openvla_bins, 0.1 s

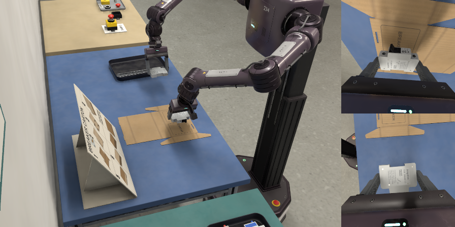R -65 -219 1831, 9 96 27, -94 17 -29, 86. L 39 7 1616, -17 47 87, -95 17 -28, 86. Base. Camera 1029, 4 -80 -59

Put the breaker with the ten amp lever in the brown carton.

128 128 128 128 128 128 167 127 135 133 128 128 128 167 128 128 128
